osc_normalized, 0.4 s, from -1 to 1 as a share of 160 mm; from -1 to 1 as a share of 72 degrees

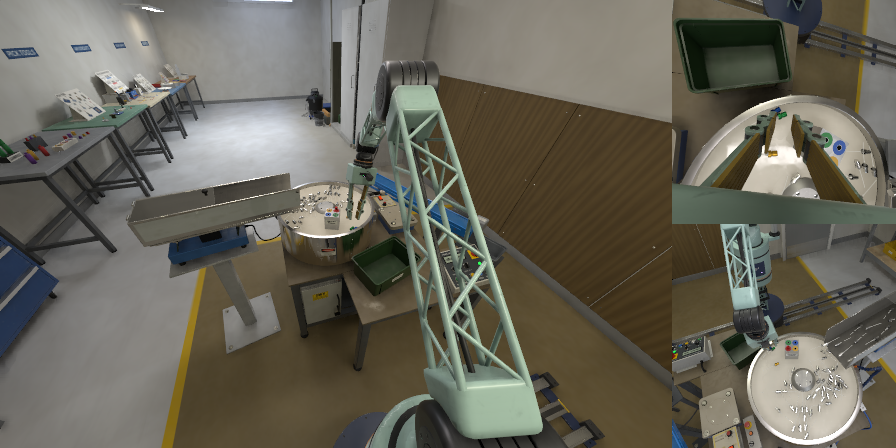R 895 -130 86, -24 20 -95, 1 98 21, 31. Camera 62 187 769, 74 -20 -64, -26 -97 0

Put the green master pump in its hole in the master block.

[-0.037, 0.121, -0.089, -0.156, -0.186, 0.287, 0.64]
